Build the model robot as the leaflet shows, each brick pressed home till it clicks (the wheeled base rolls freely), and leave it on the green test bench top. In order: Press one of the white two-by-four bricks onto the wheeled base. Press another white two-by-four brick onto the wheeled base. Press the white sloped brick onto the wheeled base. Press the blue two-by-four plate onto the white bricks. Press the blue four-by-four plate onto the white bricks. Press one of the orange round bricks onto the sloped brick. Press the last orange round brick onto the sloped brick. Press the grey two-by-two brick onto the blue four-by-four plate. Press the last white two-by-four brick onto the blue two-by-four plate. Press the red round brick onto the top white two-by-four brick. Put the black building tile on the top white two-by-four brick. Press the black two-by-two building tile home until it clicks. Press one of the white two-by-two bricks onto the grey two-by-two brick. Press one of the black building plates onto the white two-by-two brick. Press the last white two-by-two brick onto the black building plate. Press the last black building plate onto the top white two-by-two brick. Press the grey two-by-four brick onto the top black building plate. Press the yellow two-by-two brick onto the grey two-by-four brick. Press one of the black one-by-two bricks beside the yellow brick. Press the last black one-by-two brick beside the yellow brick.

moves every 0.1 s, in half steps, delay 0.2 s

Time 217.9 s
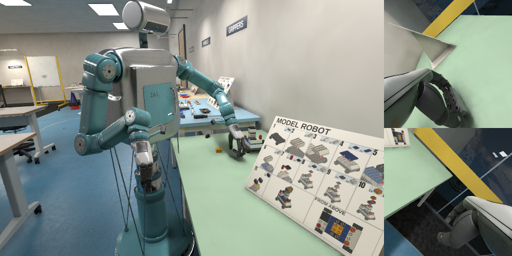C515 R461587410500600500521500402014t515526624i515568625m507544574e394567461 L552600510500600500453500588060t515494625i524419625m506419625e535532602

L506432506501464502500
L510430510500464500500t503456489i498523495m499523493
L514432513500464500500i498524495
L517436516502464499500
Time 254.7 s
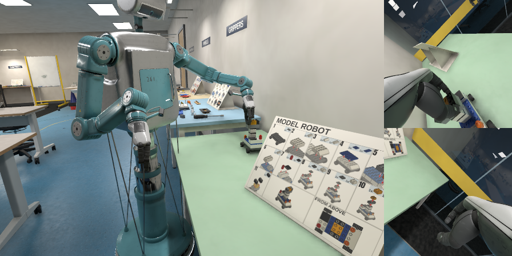C515 R461570410500600500521500402014t515526624i515568625m507544574e394551461 L573571537501600499489501599015t516475624i516435625m506455563e528510615

L501504502t501485497i502515496
Lt500495499i500505499
Lt500501500i500499500
L498504501t500501500i500499500
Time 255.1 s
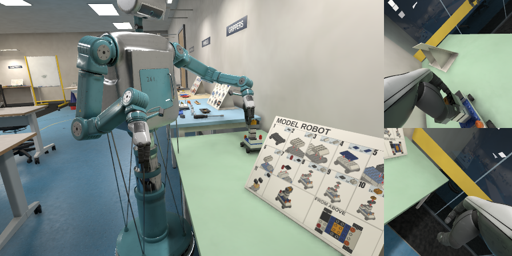C515 R461570410500600500521500402014t515526624i515568625m507544574e394551461 L573571537500600500490500600016t516476624i516434625m506455563e528510615

Lt500502500i500499500
L500498500t500502500i500498500
L500482500t500505500i500493500m500500502
L501466502t500505500i500492500m500501506
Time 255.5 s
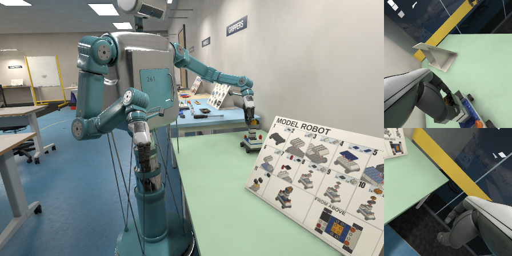C515 R461570410500600500521500402014t515526624i515568625m507544574e394552461 L573571538500600500490500600019t516478624i516432625m506455563e528510615

L503462505t500503500m500500506
L504468512i500498500m500500506
L512476527t499500500m500500505
L520484546m500501504
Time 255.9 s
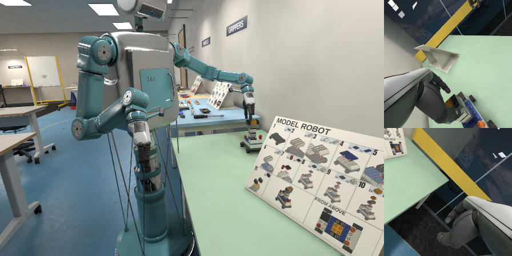C515 R461570410500600500521500402014t515526624i515568625m507544574e394551461 L574564539500600500490500600027t516482624i515425625m506456570e528507617

L528490562
L531494572
L530496570m500500501
L528498562
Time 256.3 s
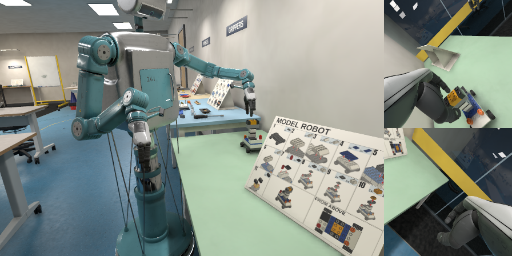C515 R461570410500600500521500402014t515526624i515568625m507544574e394551461 L578561549500600499490501600027t515482624i515425625m506457573e527501622

L524500549
L516500535
L508500519
hold
